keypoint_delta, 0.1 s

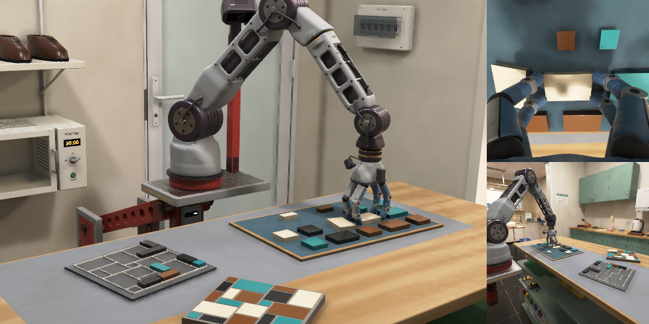R 335 545 1707, 0 100 0, 83 0 56, 66, tips 18 -41 146, 18 41 147, -18 41 147, -18 -41 147. Camera 570, 1 23 97, 100 -2 0

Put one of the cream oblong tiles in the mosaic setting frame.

R500496500513500509487500491t500511499i500483497m500484498r500517498
